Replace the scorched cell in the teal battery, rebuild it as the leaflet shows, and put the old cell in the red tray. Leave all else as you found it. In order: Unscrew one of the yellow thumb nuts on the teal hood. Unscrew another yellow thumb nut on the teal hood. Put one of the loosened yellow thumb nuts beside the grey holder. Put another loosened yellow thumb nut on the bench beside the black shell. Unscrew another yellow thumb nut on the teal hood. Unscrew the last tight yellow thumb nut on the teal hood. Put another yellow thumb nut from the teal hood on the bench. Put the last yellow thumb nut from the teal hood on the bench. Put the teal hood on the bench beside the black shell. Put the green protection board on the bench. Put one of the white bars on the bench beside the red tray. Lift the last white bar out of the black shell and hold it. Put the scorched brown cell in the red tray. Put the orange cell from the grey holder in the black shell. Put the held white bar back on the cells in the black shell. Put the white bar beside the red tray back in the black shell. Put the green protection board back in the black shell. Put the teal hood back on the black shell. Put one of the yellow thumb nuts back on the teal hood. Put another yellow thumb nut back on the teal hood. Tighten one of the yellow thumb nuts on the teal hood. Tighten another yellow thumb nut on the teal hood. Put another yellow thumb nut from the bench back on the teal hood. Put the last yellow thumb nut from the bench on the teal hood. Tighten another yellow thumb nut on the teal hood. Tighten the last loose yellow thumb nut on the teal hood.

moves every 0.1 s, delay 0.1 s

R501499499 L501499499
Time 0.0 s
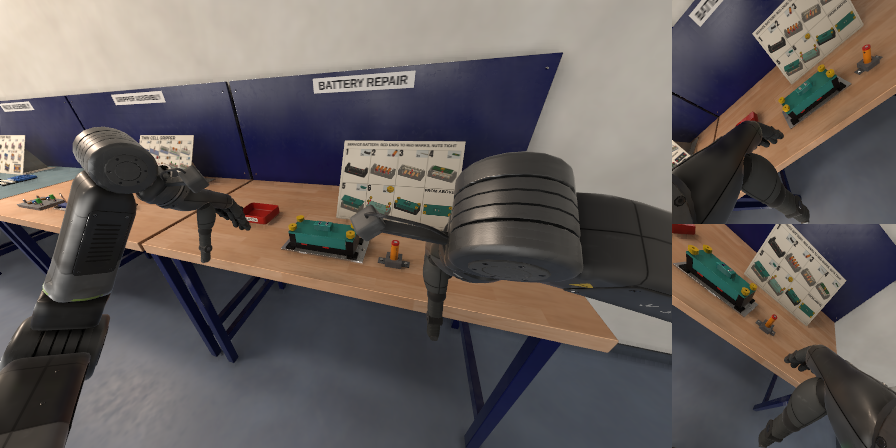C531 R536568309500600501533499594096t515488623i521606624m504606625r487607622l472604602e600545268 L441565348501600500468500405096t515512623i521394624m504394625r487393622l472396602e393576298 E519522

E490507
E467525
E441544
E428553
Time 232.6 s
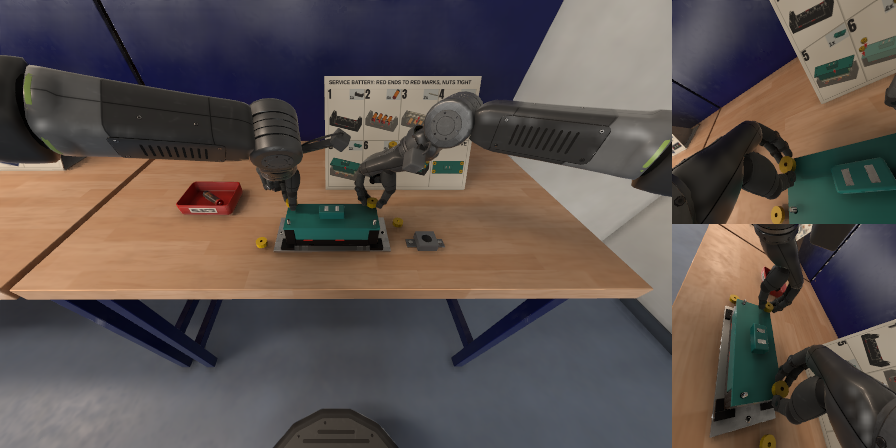C545 R522579350500600501422499563017t515531624i524562625m506563625r490543556l478542551e602526286 L476582350501600500523500403017t515468624i524436625m505437625r490457556l478458551e415512289 E500536

R498501499500540500500 L500501500500539500500
R499501499500540500500e480479500 L500501500500539499500e473517492
R499501500500541500500e484498509 L500501500500540499500
R499501500500541500500 L501501500500540500500
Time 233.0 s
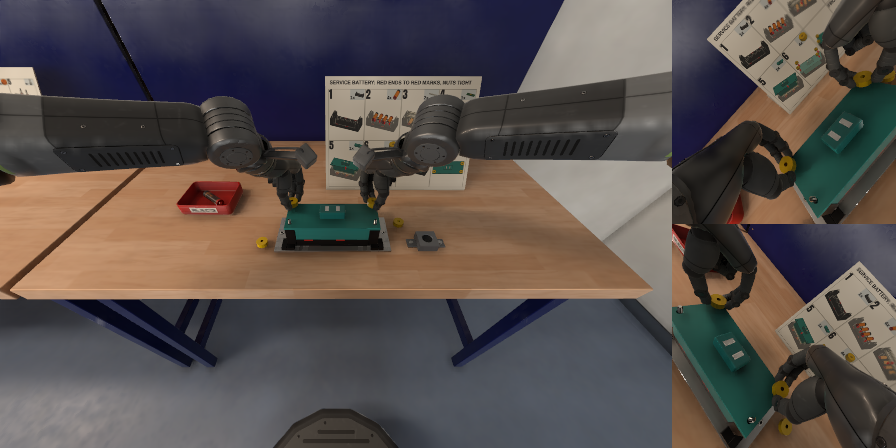C545 R523579350500600501470499595017t515531624i524562625m506563625r490543556l478542551e596512283 L477582350501600500466500406017t515468624i524437625m505437625r490457556l478458551e403518285 E500536

R499500500500542500500 L501501500500541500500e486532504
R500500499501542500500 L501501500499542499500e491541509
R500500499501543500500 L501501500499542499500
R500501499500545500500t505521492m500492497 L501501499499544500500
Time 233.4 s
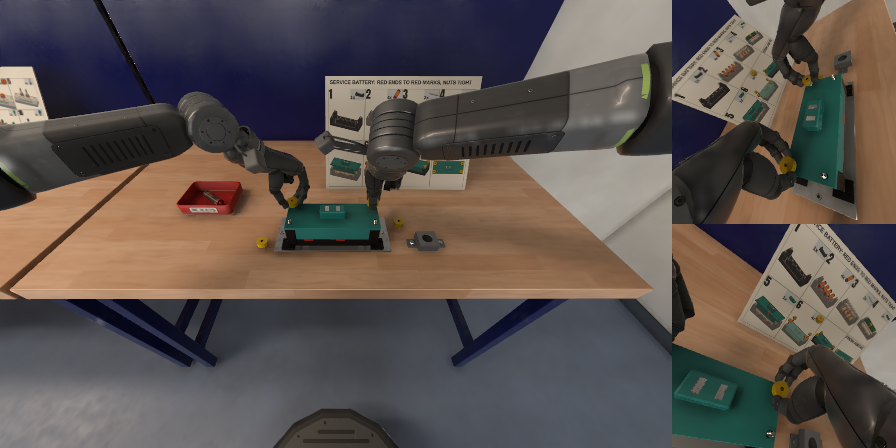C545 R524579350500600501529499596017t515531624i524562625m506563625r490543556l478542551e585509287 L477582349501600500418500442017t515469625i524437625m505438625r490457556l478458551e397530286 E500536

R500501500500548500500e460508516 L501501499499547500500t501478492m500507497
R500500500500552500500 L501501499499552500500
R500501499500556500500 L501501498499556500500
R500501499499558500500 L501501498499559500500
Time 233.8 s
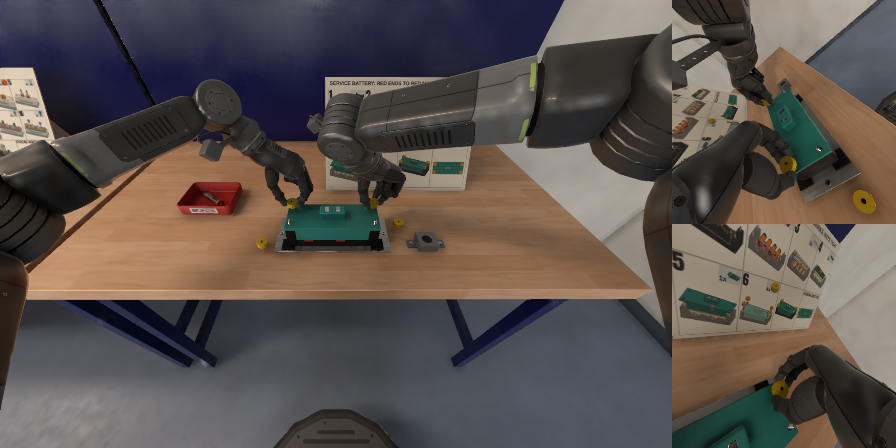C545 R524580349501600501585499553017t516531624i524563625m506563625r490543556l478542551e568511293 L476582349500600500400500509017t515468624i524436625m505438625r490457556l478458551e404541293 E500536

R500500499499557500500 L501501498499558501500e564501525
R500500498500556500500 L501501498499556501500
R500500498500547500500e470523507 L501501497499547501500e561493512
R500500498500526500500 L501500497499525501500
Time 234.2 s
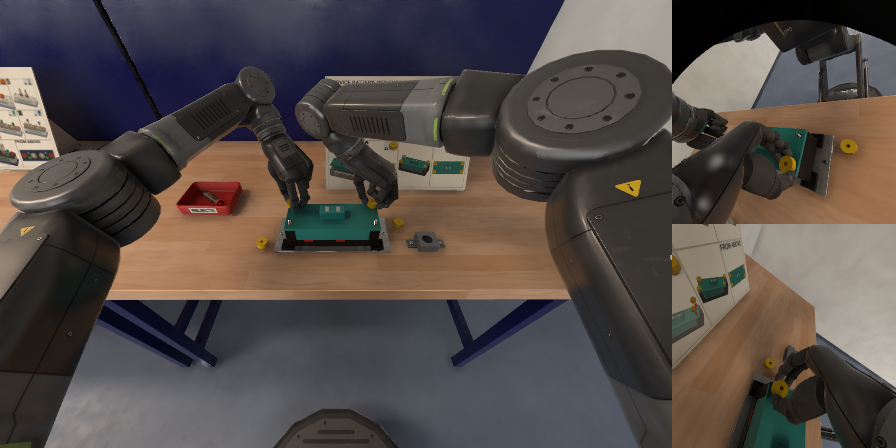C545 R523579348501600500597499474017t517532624i525563625m506563625r490543556l478542551e551520298 L476582349501600500439500579017t515468624i524436625m505437625r490457556l478458551e428542303 E500536

L501500497499508502500
hold
Rt502520493i497489496
Rt501512497i498493498m500495499 Lt500487496i499507498m501505498
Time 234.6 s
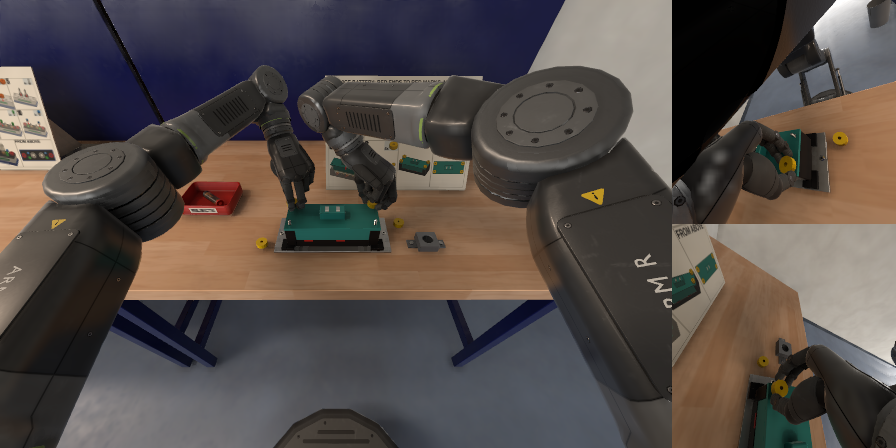C545 R523579348502600500592499461017t518532624i525564625m506563625r490543556l478542551e547523298 L476582349500600499450500587017t515468624i524436625m505437625r490457556l478458551e437541304 E500536

R501500498t500502500i500499500m500499500 Lt500498500i500501500m500501500
Rt500499500i501501500m500501500 Lt500501500i500499500m500499500
R501500499t500499500i500502500m500502500 Lt500501500i500498500m499498500
R501500499500492500500t500499499i500502500m500503500 L500500498500491500500t500501500i500497500m500497500
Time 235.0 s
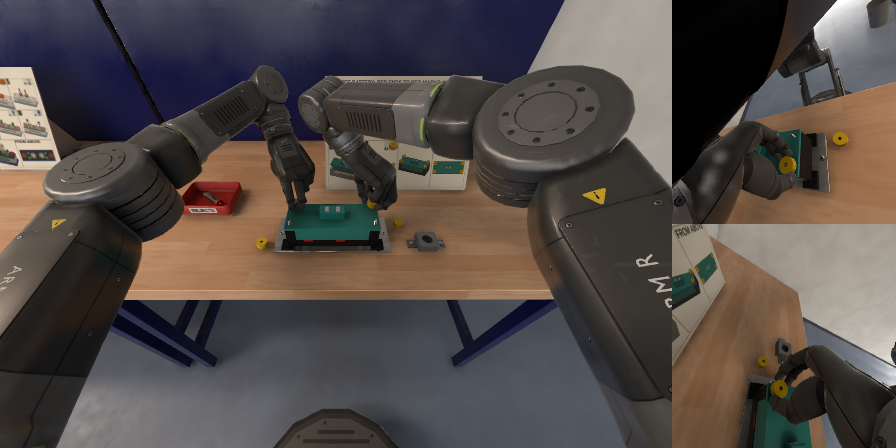C545 R523579348501600500592499461020t518529624i525565625m506564625r490543556l478542551e547523299 L476582349499600500450500587020t515471625i524435625m505437625r490457556l478458551e437541304 E500536

R501500499500470500500t500498499i500503500m500503500 L500500498500470501500t500502500i500497500m500497500e464501495
R501499499500451500500t499494500i500506500m500507500r500498502l500499502 L500498498500452500500t500507499i500493500m500494500r500502502l500501502
R501498498500444500500t498493500i499505500m500505500r500499504l500499503 L500497497500443500500i500494500m501495500r500503504l500501503e435498479
R501498498500444500500t498495501r500497505l501498506e542486492 L500497497500442499500t500505500i500497500r500502507l501502506
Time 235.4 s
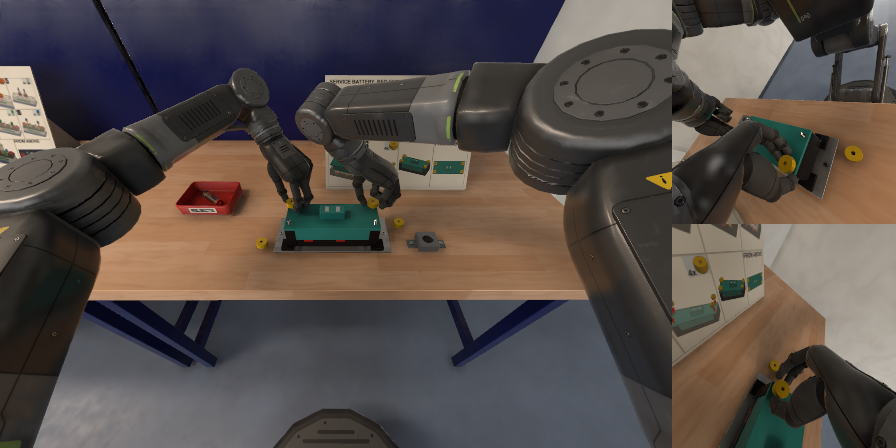C545 R524580348501600500600499509029t518526624i525569625m506569625r490542557l478542552e554517296 L476582349499600500416499554029t515475624i524430625m505432625r490458557l478459552e423541301 E500536

R502498498500443501500r500499506l500499503 L501497497500442499500l501501504
R502499499500445501500t499500500r500500504l501498504 L502498498500444499500r500500504e459485473
R502499499500450500500r500500504l501499503 L502498499500449499500r500500502l500500502e472476476
R501499499500454500500r500500502l501499503 L502498499500453499500r500500502
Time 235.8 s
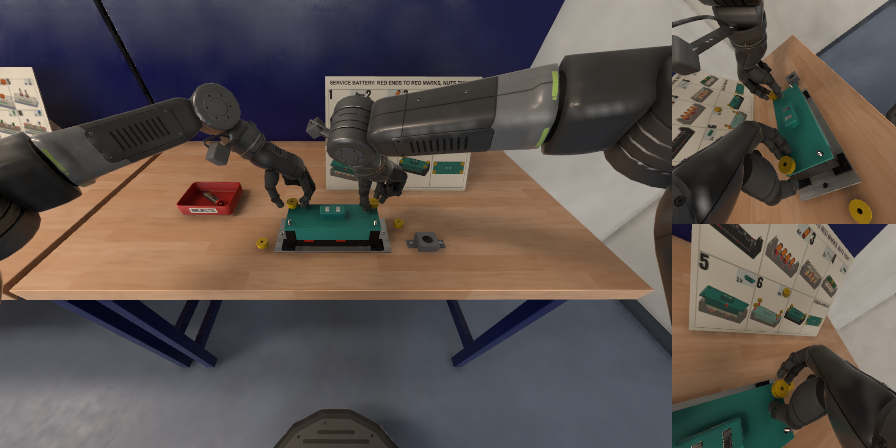C545 R524580349501600501562499578034t516522624i524571625m506571625r490541563l478539557e573513293 L477582349499600499403499475034t515478624i524428625m506429625r490460563l478460556e401537291 E500536

R501499499500458501500r500500502e539507489 L501499499500457499500r500500502l500500502e493469486
R501499499500460501500l500500501 L501498499501459499500r500500502
R501498499501461501500r500500501 L501498499501460500500
R501499499500460501500e532516491 L501499499500459500500l501500501
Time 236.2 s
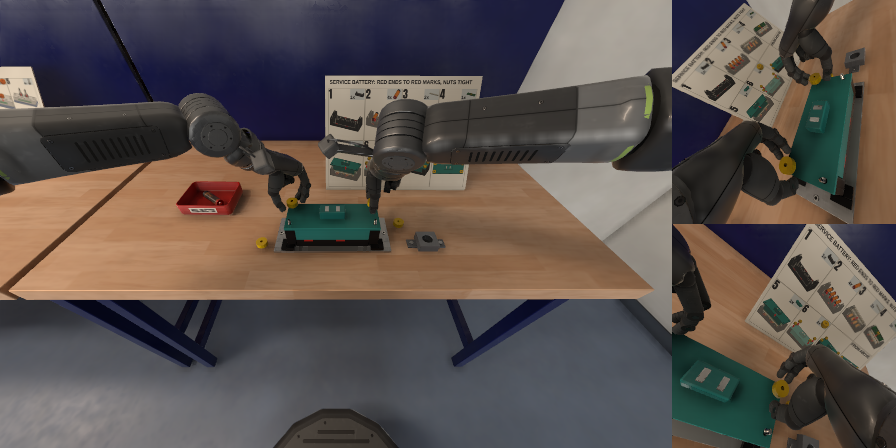C545 R523579349500600501505499600033t516523624i524571625m506571625r490541565l479539559e589515288 L477582349501600500436500424034t515478625i524429625m506429625r490460566l478460559e398524284 E500536

R501500499500459500500 L501499499500459500500e519484505
R501500500500459500500 L501499499500458500500l501501501
R501501500500459500500 L500500499500458500500
R500499501500459501500 L500498500500458500500
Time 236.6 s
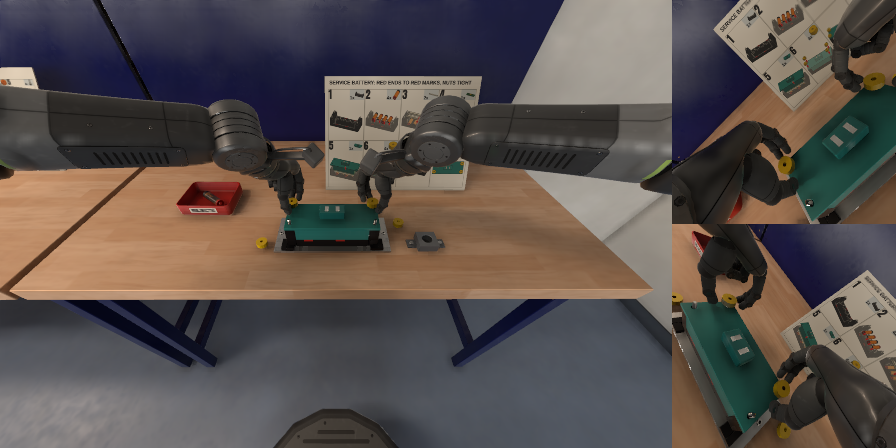C545 R523580350500600501448499585033t516523624i524571625m506571625r490540566l479539559e601522285 L477582349501600500490500401034t515478625i524429625m506429625r490460566l479461560e405515285 E500536

R500499500500459501500 L500498500500458500500
R501499499500458500500 L500499499500457500500
R501499499500456500500 L500499498500456501500
R499499499500452500500 L500499498499452501500e546498513
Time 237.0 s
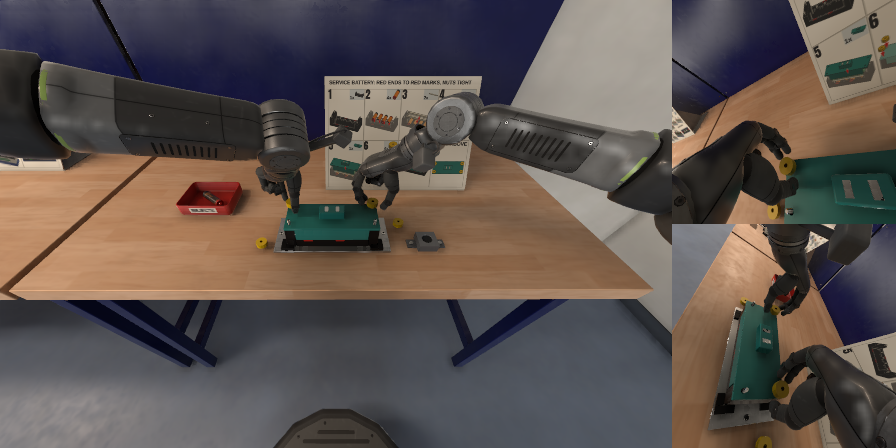C545 R522579350499600501408499540033t516523624i524571625m506571625r490540566l479539559e603534288 L476582350501600501549501413034t515478625i524429625m506429625r490460566l479461560e418511289 E500536

R499500499500446500500 L500499499499446500500
R499499499500443500500 L500499499500444500500
R499499499500443500500e441504525 L500500498499443500500e544518514
R498499498500443499500 L500500498499443500500
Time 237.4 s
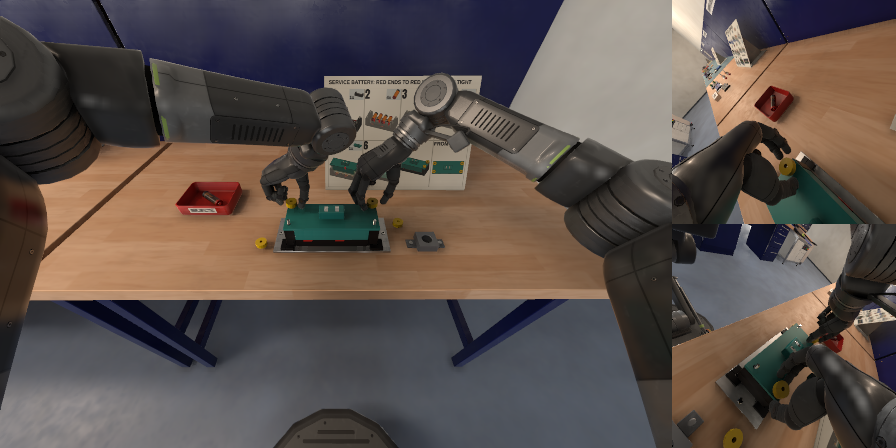C545 R521579349498600499407498465034t516523624i524571625m506571625r490540566l479539559e589543297 L476582350500600502596501472034t515478625i524429625m506429625r490460566l479461560e436512295 E500536

R499499498501444499500 L500500497500444500500
R499499498500459499500e440493508 L500500497500460500500
R499498498500481498500 L499500498499482500500
L500499498
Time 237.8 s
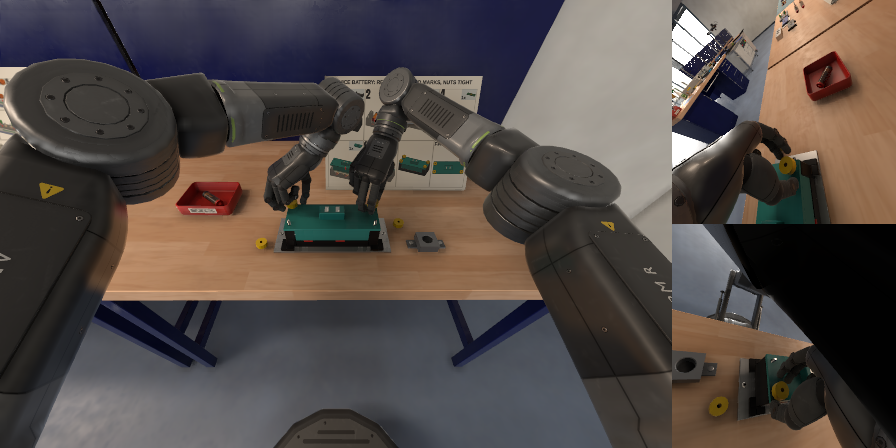C545 R521580348498600498448497414034t516523624i524571625m506571625r490540566l479539559e565542303 L476582349499600501593501538034t515478625i524429625m506429625r490460566l479461560e450522299 E500536

L500499498500500500500
hold
hold
hold
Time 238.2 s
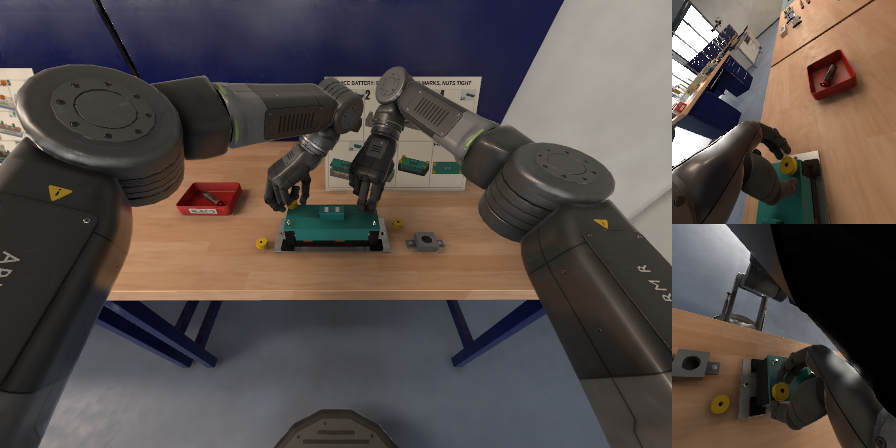C545 R521580348499600499450498414034t516523624i524571625m506571625r490540566l479539559e562541303 L475582349499600501592501539034t515478625i524429625m506429625r490460566l479461560e451522300 E500536

R499499498 L499500499
L499499499
L499499499
hold
hold
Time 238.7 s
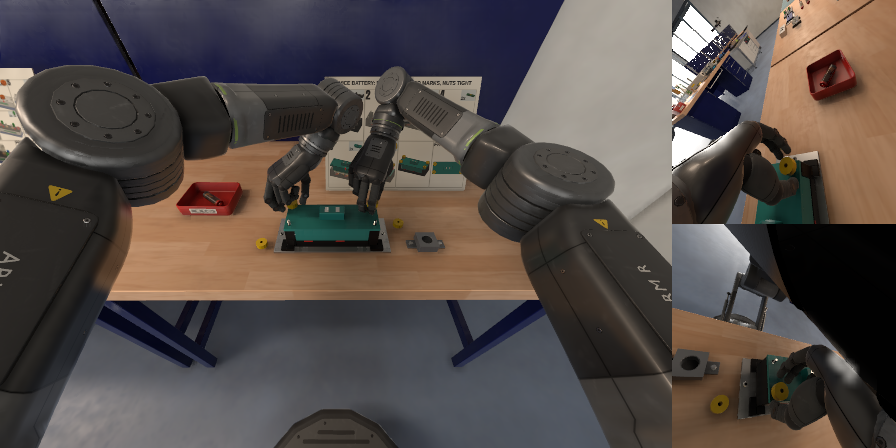C545 R521580348499600499450499414034t516523624i524571625m506571625r490540566l479539559e562541303 L475582350499600501592501538034t515478625i524429625m506429625r490460566l479461560e451523299 E500536

Rt499502500i500497500m500497500 Lt500496500i500503500m500502500
R500499498500499500500t499504500i500495500m500495500 L499499499t500494500i500504500m500504500
Ri500495500 Li500504500
Rt500504500i500495500m500495500 Lt500495500i500504500m500504500
Rt500503500i500495500m500495500 L500499499t501500500i500504500m500504501
Rt500498500i500495500 Li500504500m500504500
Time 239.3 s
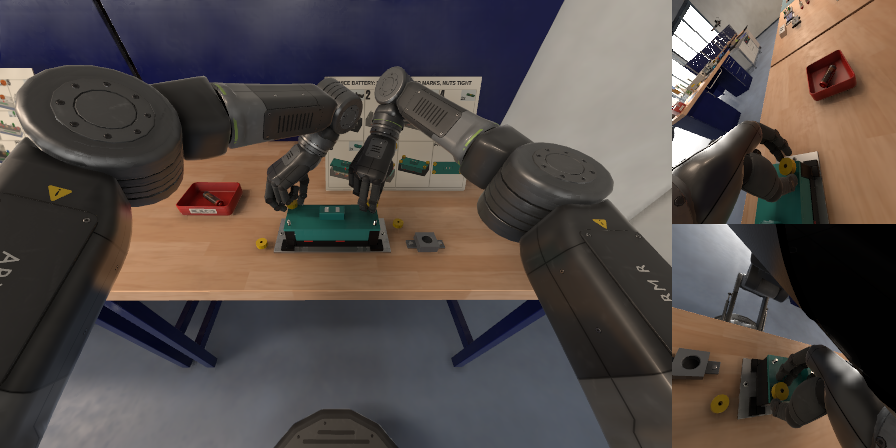C545 R521580348499600499450498413025t515526624i524566625m506566625r490540566l479539559e562541303 L475582350499600501592501538025t515473625i524433625m506433625r490460566l479461560e451523299 E500536

R499500499t500498500i500495500m500495500 Li500505500m500504500
R499500499500504500500i500495500m500501500 L500499499500503500500i500505500m500505500
R500500499501524500500t500504499i499498499m500499499 L500499499500523500500t500499500i499500500m500501500
R501499499501544500500t501512498i499495498m500495498r500500498l500500499e559502491 L500499499501544499500t500491498i499503499m500503499r500500499l500500499e478476491
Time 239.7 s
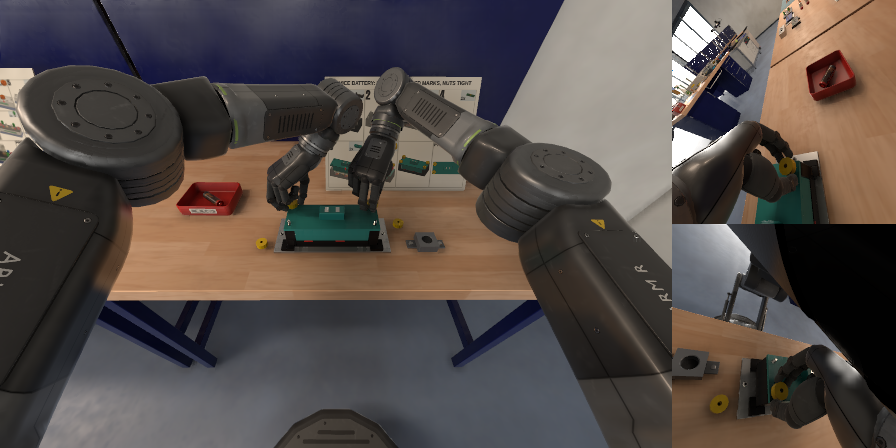C545 R521580348500600499449498414022t515524624i524561626m506562626r490540566l479539559e562541304 L475582350499600501593501537021t515474625i524437626m506437626r490460566l479461560e451523300 E500536

R502499499500555501500t502520495i498492497m499491497r500500497l501500497 L501498498501554500500t501482495i499506497m500506496r500500497l500500497
R500498499500558501500t503520494i498490496m499490496e563497479 L501498498500557500500t501478493i499510496m500509495
R500498499500558501500t503520494i498489496m499488495r500500497 L500498499500557500500r500500497
R500498498501558501500i498488496r500500497l501500498e547485474 L499497499500556500500i498511497m500511496r500500497l501499497e455490486
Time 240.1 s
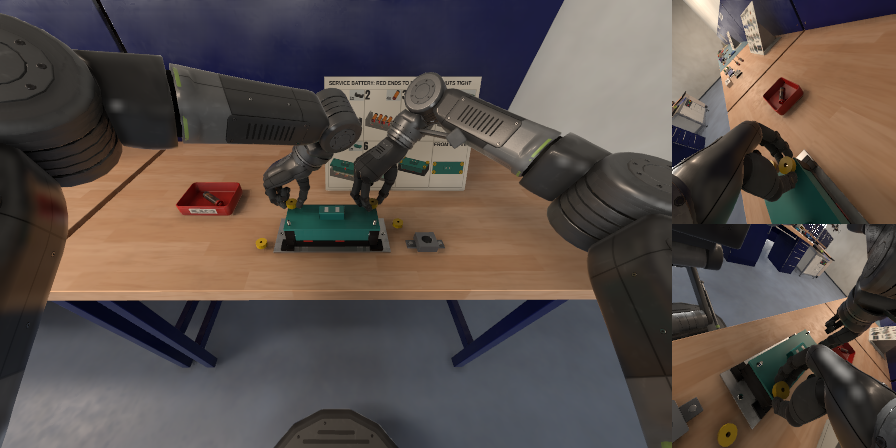C545 R521580349500600500405500469017t514529624i524561625m506562625r490540563l479539557e587541298 L476583350500600501594501467017t516470624i524438625m506438625r490460564l479461557e438513295 E500536

R500498498501553501500l500500498e533476476 L499497499500552500500
R501498498500547501500r500500497l500500498e518467480 L499498499500547500500m499510496r500500497
R501498499500543501500t504519494l500500498 L499498499500542499500r500500497l500500498
R500499499501542501500r500501497l500501498 L499498498500540499500
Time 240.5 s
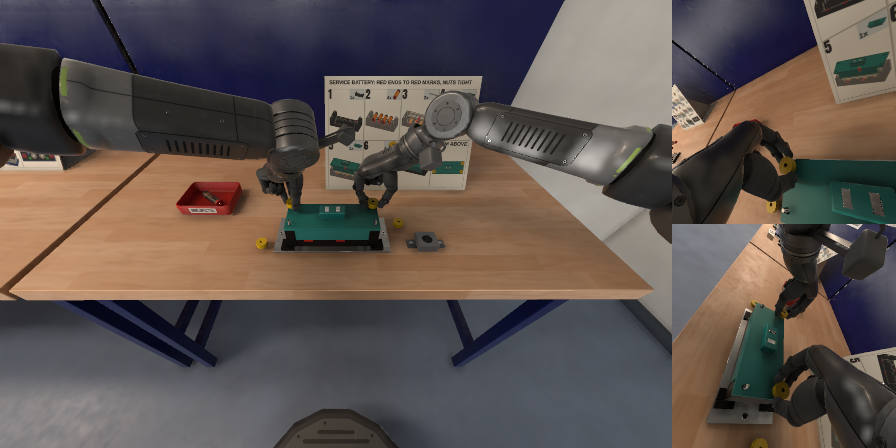C545 R522580350499600500410499544017t513529624i524560625m506562625r490540560l479539555e602531288 L476582350500600501544501410017t516470624i524438625m506438625r490460561l479460555e420511289 E500536

R500499498501541500500 L499498499500540500500r500499497l500500498e466513490
R500499498500541500500 L499499499500540500500
R500499498500542500500r499501498l500501499e480479502 L499499499500540499500
R500499498500542500500e479491508 L500498500500541499500r500499499l500499499
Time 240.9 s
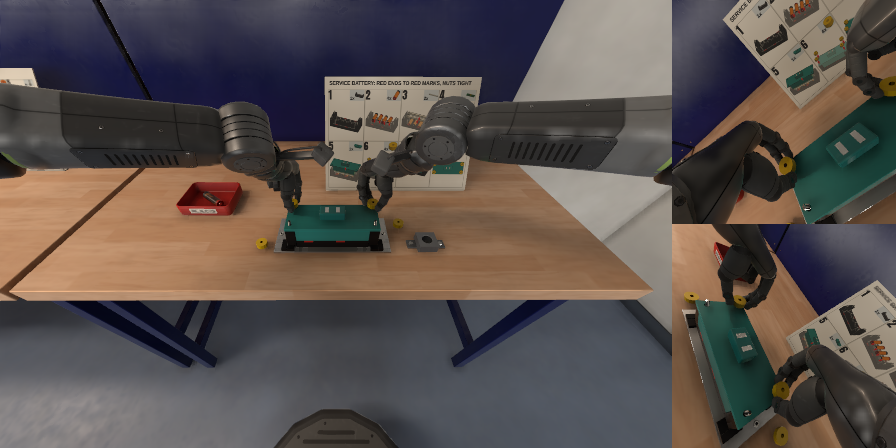C545 R522580350499600501450499587016t514529624i524560625m506562625r491541558l479540553e599517284 L477583349500600500487500401017t516470624i524438625m505439625r490459558l479460552e405516285 E500536

R500499498500542499500 L500498500499542500500
R501499498500541499500r500501499l500501499 L500498500499541500500
R501499498500542499500 L500498499500541499500r499499499l500499499e491542509
R501499498500542499500 L499498499500541499500
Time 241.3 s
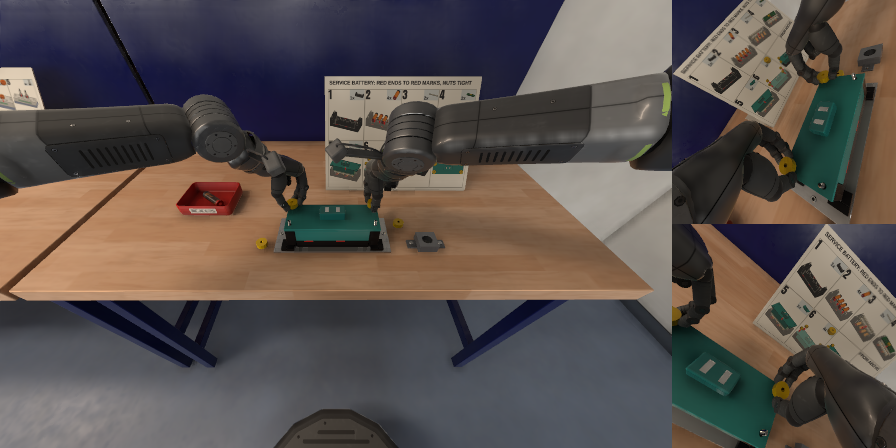C545 R523580350499600501508499600016t514529624i525560625m506562625r490542556l478541552e589513287 L477582349500600500432500427017t516470624i524438625m505439625r490458557l478459551e397526284 E500536

R500499498500544499500e457494511 L499499500499543499500
R500499498500547500500 L500499500499546500500
R500499498500552500500e458514517 L500499499499552500500
R500499498499556499500 L500499499499555500500
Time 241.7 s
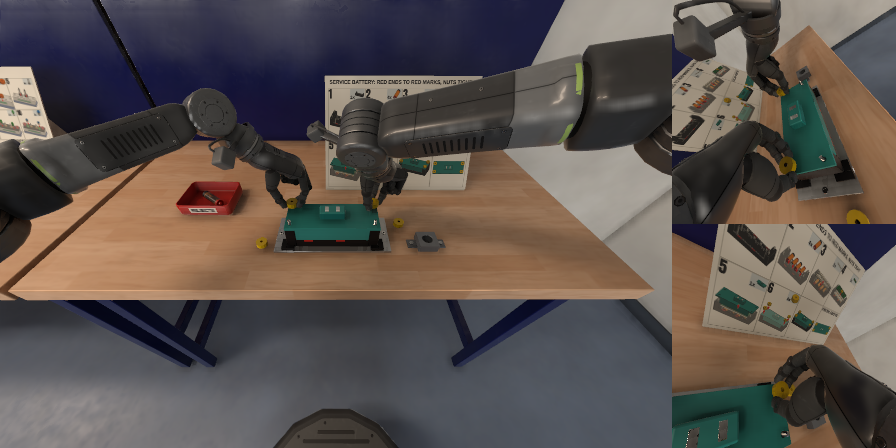C545 R524580349500600502566499575016t515529624i525560625m506561625r490542556l478542551e573510291 L477582349500600500402500480017t516470624i524438625m505439625r489458556l478458551e400539290 E500536

R501499498499557499500e454517513 L501499499499557500500t499481494i498512496r500499500e556505528
R501499498499556500500 L500499498499557501500
R500499498500555500500 L500498498499556501500
R500499498500547500500e469522507 L501499498499548501500e566493514
